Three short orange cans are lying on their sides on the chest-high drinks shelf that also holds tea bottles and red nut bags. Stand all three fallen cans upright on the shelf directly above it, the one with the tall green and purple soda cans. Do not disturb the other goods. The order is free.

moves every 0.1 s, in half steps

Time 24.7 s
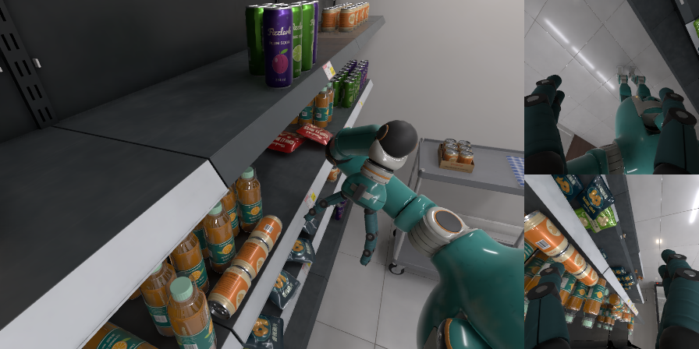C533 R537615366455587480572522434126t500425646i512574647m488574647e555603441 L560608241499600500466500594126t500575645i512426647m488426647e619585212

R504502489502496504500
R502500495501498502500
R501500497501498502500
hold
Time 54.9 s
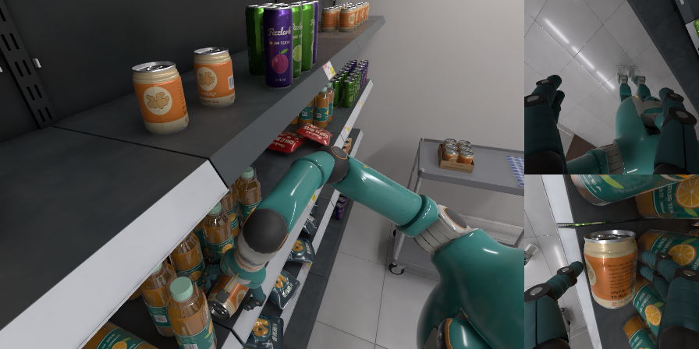C533 R477635348463591517417459539076t500454645i512546647m488547647e537590401 L560608241499600500465500594126t500575645i512426647m488426647e619585212

Ri500495500m500496500
Ri500495500m500496500
Rt500501500i500495500m500496500
Rt500503500i500495500m500495500
Rt500505500i500495500m500495500
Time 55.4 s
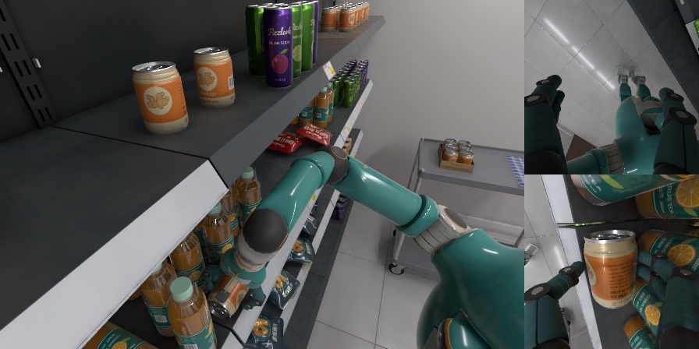C533 R477635348463591517417459539069t500455645i512540647m488542647e537590401 L560608241500600500465500594126t500575645i512426647m488426647e619585212

Rt500505500i500495500m500495500
Rt500505500i500500499m500495500
Rt500505500i500501500m500495500
Ri500496500m500497500
Rt500513498i500488499m500490498
Rt500522495i500481497m500482496
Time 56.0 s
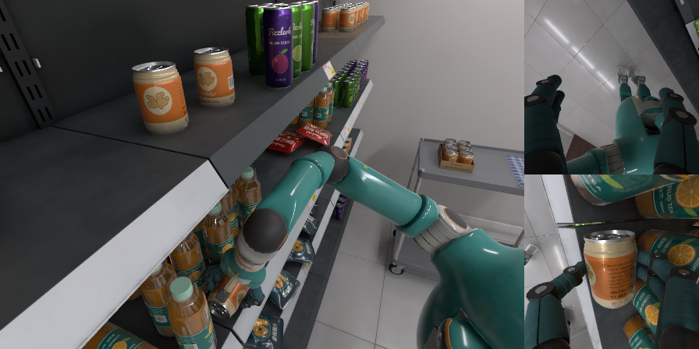C533 R477635348463591517417459539060t500461645i512538647m488538647e537590401 L560608241500600500465500594126t500575645i512426647m488426647e619585212

Rt500525494i500481496m500480496
Rt500526494i500480496m500479496
hold
Ri500480496
hold
R504490500
R510472497
R518454491502500504500
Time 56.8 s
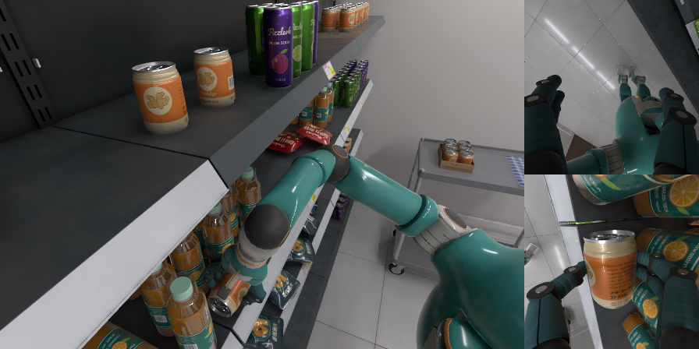C533 R478632347463591517417459539059t500461645i512537646m488537646e537589401 L560608241500600500465500594126t500575645i512426647m488426647e619585212

R531448485504500509500
R541454480506500513500
R545466478509500518500
R536480483508500516500
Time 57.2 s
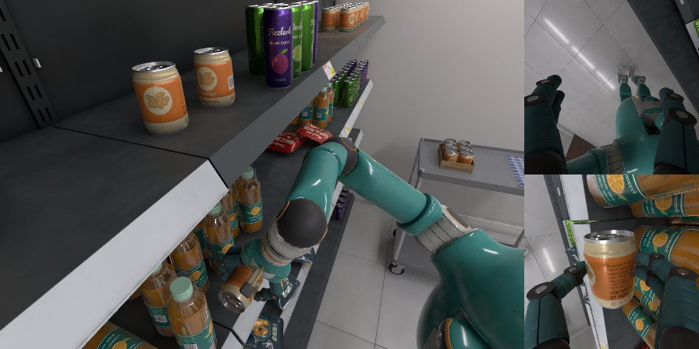C533 R486623343453586522422448536059t500461645i512537646m488537646e541584399 L560608241499600500465500594126t500575645i512426647m488426647e619585212

R517492494
hold
hold
R500498500
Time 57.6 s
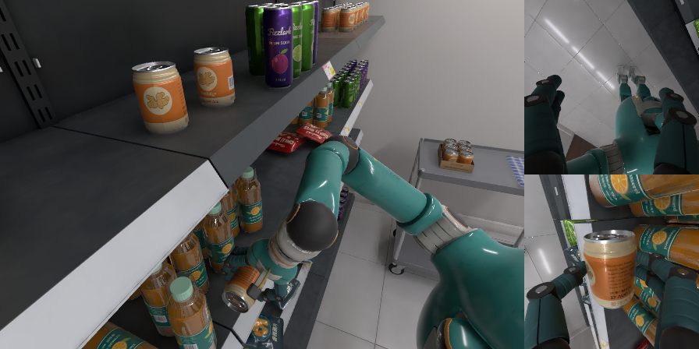C533 R487623343452585523423447536059t500461645i512537646m488537646e541583399 L560608241500600500465500594126t500575645i512426647m488426647e619585212

R505488497497502504500
R513474494493504508500
R522456490489506514500
R529440486485510520500
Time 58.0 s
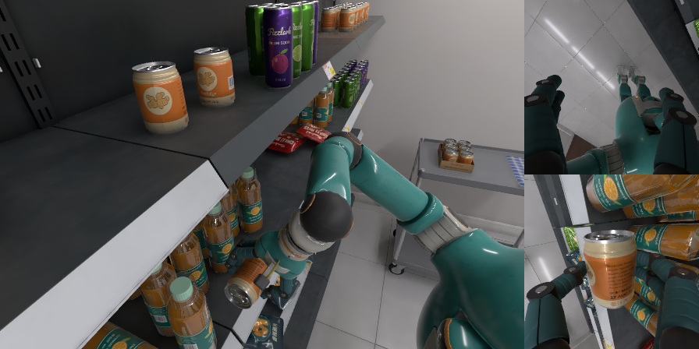C533 R490616341446582519429444542059t500461645i512537646m488537646e543581400 L560608241500600500466500594126t500575645i512426647m488426647e619585212

R534430483481512525500
R536426483479512526500
R535426485479512526500e530468503
R535426485479514526500
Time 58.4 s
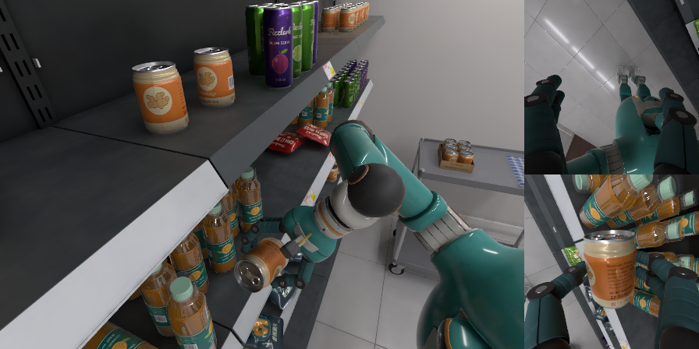C533 R498599337432573513446439558059t500461645i512537646m488537646e549575401 L560608241500600500465500594126t500575645i512426647m488426647e619585212

R535428485479514526500
R533428486479514526500
R531428490479514526500
R531428491479514526500
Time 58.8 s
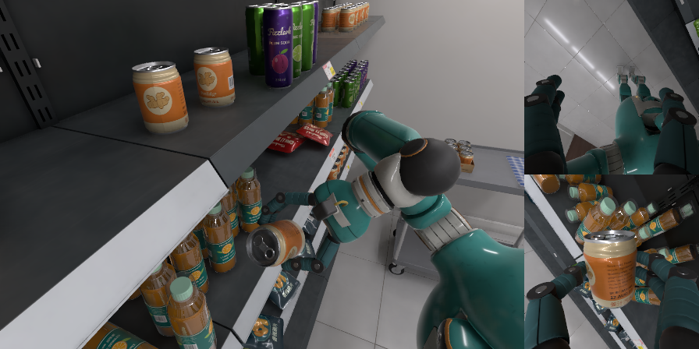C533 R504583335421560510465441572059t500461645i512537646m488537646e555569401 L560608241500600500465500594126t500575645i512426647m488426647e619585212

R528428493479512526500
R526430494479514526500
R521430498479514526500e530476492
R518430500480514527500
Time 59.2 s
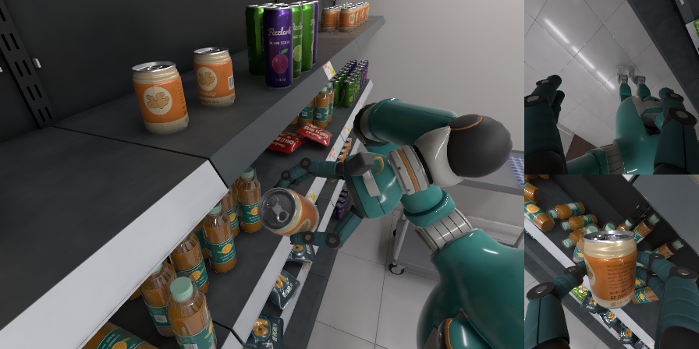C533 R509567334411545510484449584059t500461645i512537646m488537646e560565399 L560608240500600500465500594126t500575645i512426647m488426647e619585212

R515430504480514527500
R512434506481516525500
R507434510481516525500
R502434513479516526500
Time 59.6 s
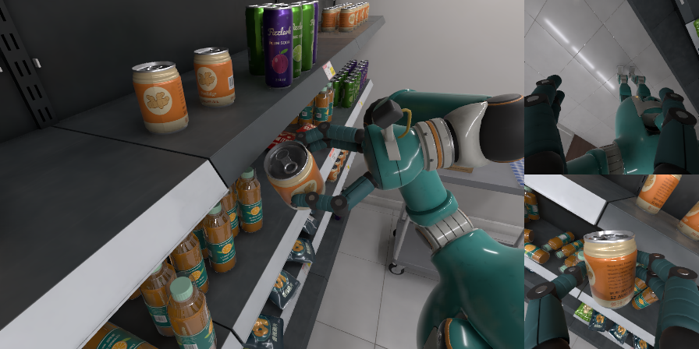C533 R511552336406529516503461592059t500461645i512537646m488537646e565561397 L560608240500600500465500594126t500575645i512426647m488426647e619585212

R499434516479518526500
R496436520481518525500
R493440523483518524500
R491444527483520524500
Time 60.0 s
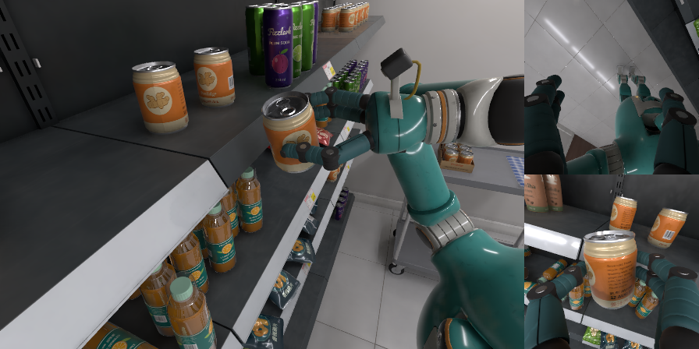C533 R510538341405514526522477595059t500461645i512537646m488537646e568559394 L560608241500600500465500594126t500575645i512426647m488426647e619585212

R490448529483522524500
R488452535483522524500
R475458541484522521500
R457466548485520519500
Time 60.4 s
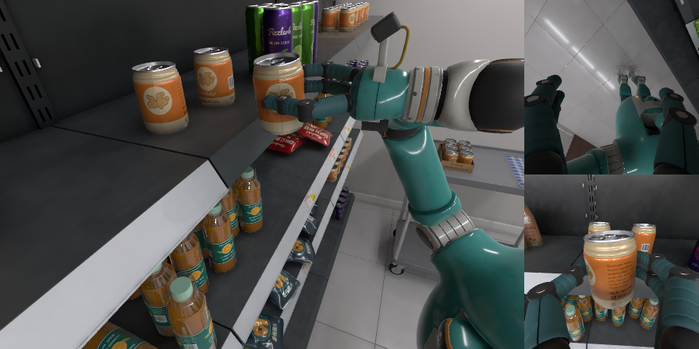C533 R505528349409503540540494591059t500461645i512537646m488537646e568558392 L560608241499600500465500594126t500575645i512426647m488426647e619585212

R439480549489514514500
R429494546495508509500
R428504539
R434506534
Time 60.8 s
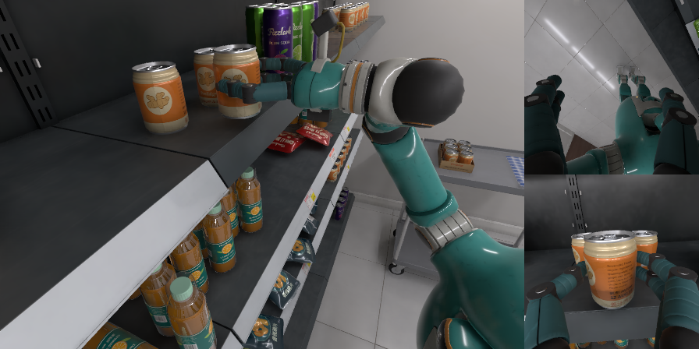C533 R490527359411500545545499589059t500461645i512537646m488537646e564561395 L560608241500600500465500594126t500575645i512426647m488426647e619585212

R449510527
R468516516
R486520507
R496522502498500501500e500504513
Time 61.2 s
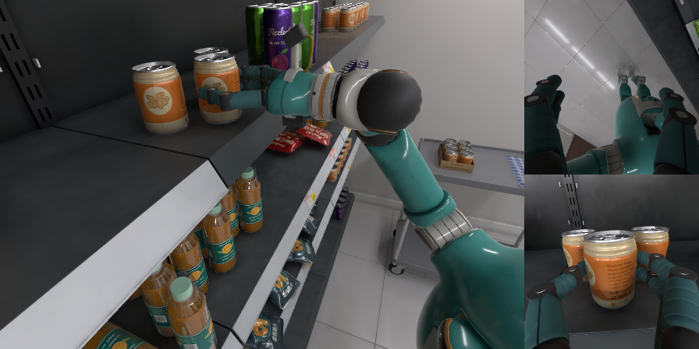C533 R484531362411500545545500589059t500461645i512537646m488537646e560564398 L560608241499600500465500594126t500575645i512426647m488426647e619585212

R500518500e504500509
Re501500502
hold
hold
hold
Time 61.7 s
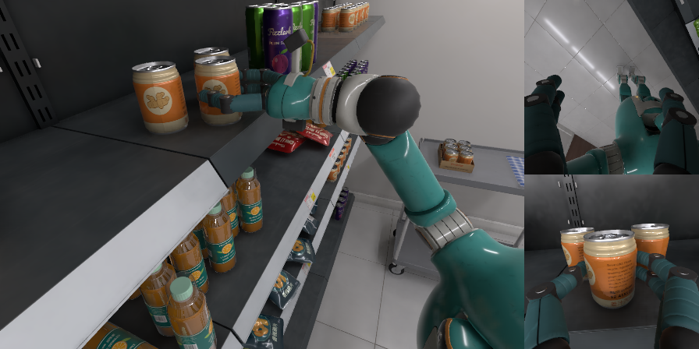C533 R484531362411499545545500589059t500461645i512537646m488537646e561564399 L560608240500600500465500594126t500575645i512426647m488426647e619585212

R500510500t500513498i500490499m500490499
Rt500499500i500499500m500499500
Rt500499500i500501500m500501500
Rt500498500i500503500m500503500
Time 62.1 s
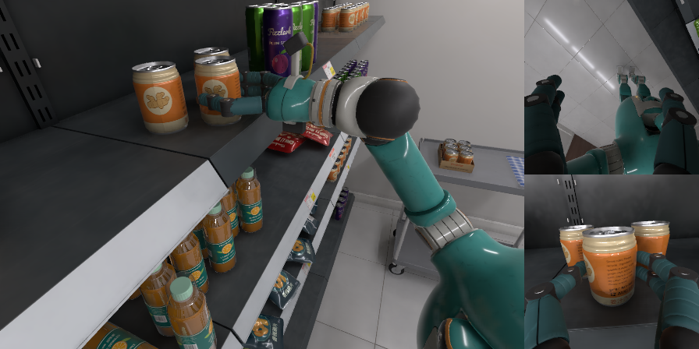C533 R484533362411500545545500589063t500459645i512539647m488539647e561564399 L560608241500600500465500594126t500575645i512426647m488426647e619586212

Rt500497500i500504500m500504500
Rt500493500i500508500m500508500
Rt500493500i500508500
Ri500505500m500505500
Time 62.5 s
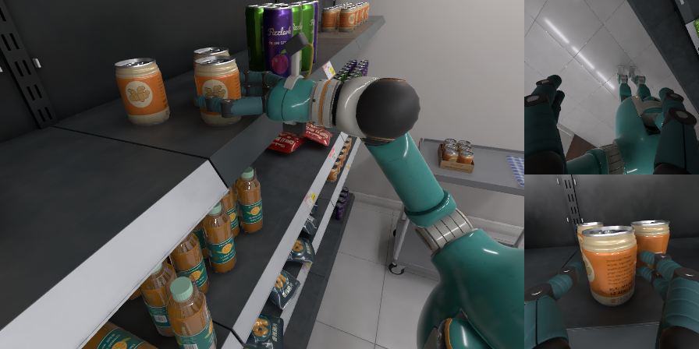C533 R484533362411500545545500589077t500452645i512546647m488546647e561564399 L560608241499600500466500594126t500575645i512426647m488426647e619585212

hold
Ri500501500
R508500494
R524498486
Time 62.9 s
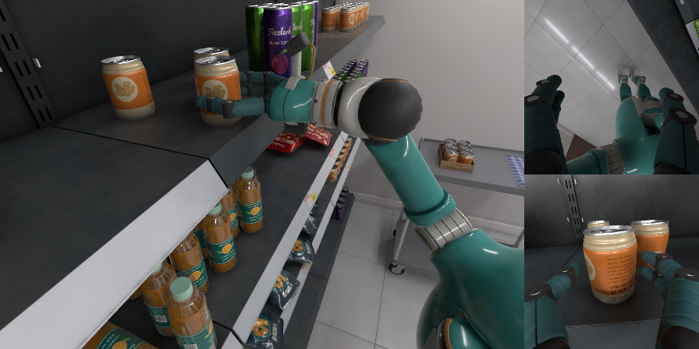C533 R485533361411500545545500589079t500451645i512547647m488547647e561564399 L560608241500600500465500594126t500575645i512426647m488426647e619585212

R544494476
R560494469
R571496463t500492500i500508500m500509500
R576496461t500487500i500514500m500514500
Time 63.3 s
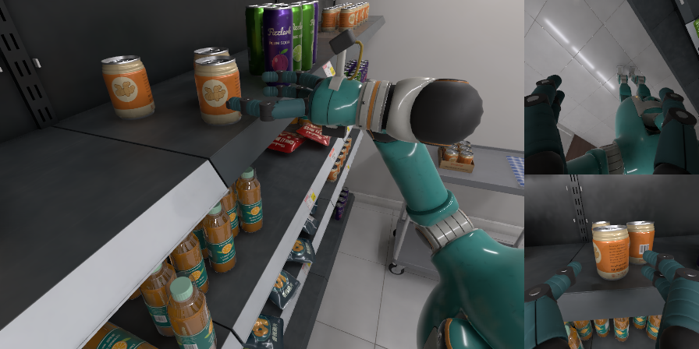C533 R499532354411500545545500589087t500447646i512552647m488552647e564561396 L560608241499600500465500594126t500575645i512426647m488426647e619585212

R578498460t500488500
R574498464
R559500471t500497500
R543500479t500499500e526486485
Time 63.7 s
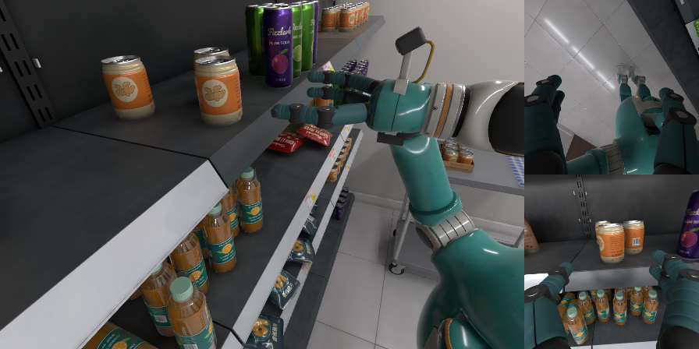C533 R514531347411500545545500589106t500438646i512561647m488561647e570557391 L560608241499600500465500594126t500575645i512426647m488426647e619585212

R523502489e522488491
R511500495
hold
hold
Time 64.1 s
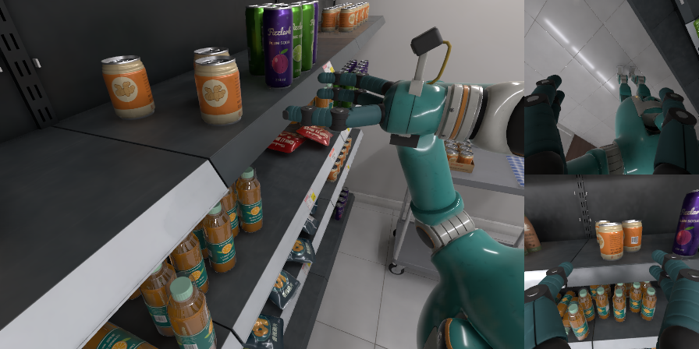C533 R516531346411500545545500589106t500437646i512561647m488561647e573556390 L560608241499600500465500594126t500575645i512426647m488426647e619585212

hold
hold
hold
hold
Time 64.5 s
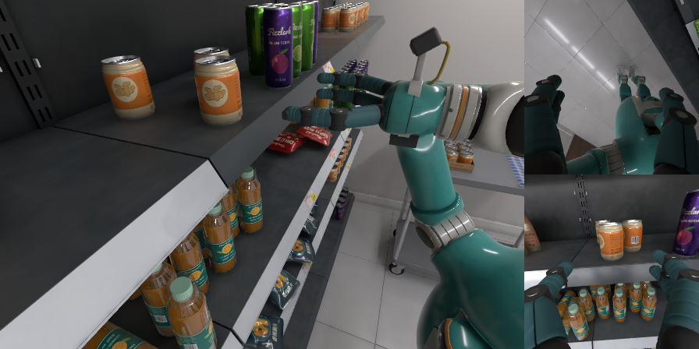C533 R516531346411500545545500589106t500437646i512561647m488561647e573556390 L560608241499600500465500594126t500575645i512426647m488426647e619585212

hold
hold
hold
hold
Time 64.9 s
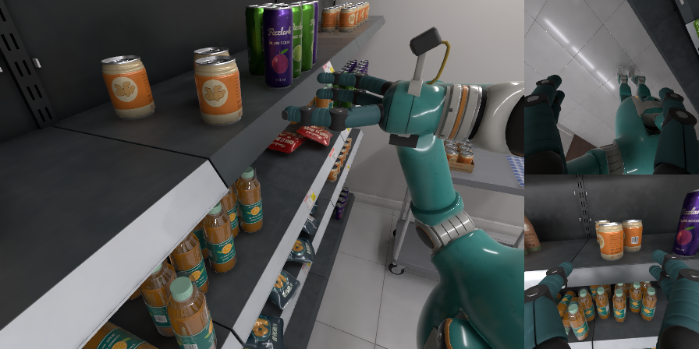C533 R516531346411500545545500589106t500437646i512561647m488561647e573556390 L560608241499600500465500594126t500575645i512426647m488426647e619585212

done
